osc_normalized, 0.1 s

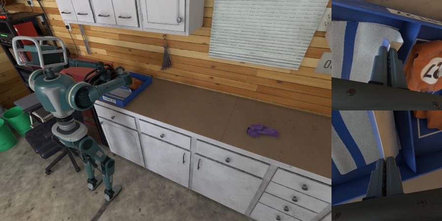R 575 -82 102, 24 1 -97, 97 2 24, 3. L 569 137 103, 24 -1 -97, 97 5 24, 3. Base. Camera -478 -1169 984, 66 42 -63, 50 -86 -5

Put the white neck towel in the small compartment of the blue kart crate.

[-0.022, -0.003, -0.032, 0.000, 0.000, 0.000, 0.91, -0.026, -0.002, -0.029, 0.000, 0.000, 0.000, 0.90, 0.000, 0.000, 0.000]
